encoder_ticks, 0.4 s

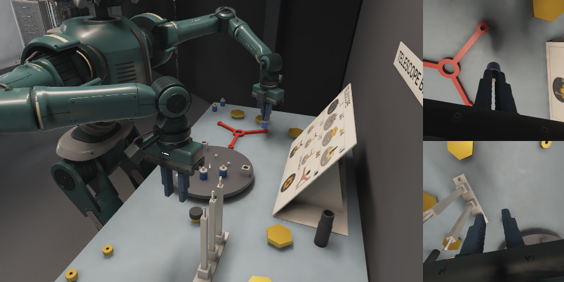R joints 115 70 -113 116 -83 87 -36, 397 -321 982, 1 -2 -100, -99 17 -1, 26. L joints 106 51 -123 97 -82 69 -78, 478 287 897, 0 1 -100, 87 -50 0, 7. Torso joints 385. Base. Camera 622 -753 1382, -28 82 -50, 94 33 1
3356,2840,757,3368,1099,3034,1639,26,3259,2624,650,3150,1116,2836,1162,7,385,0,0,2048

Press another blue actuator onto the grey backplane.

3356,2841,757,3368,1099,3034,1639,26,3270,2542,665,3279,1096,2821,1370,0,385,0,0,2048
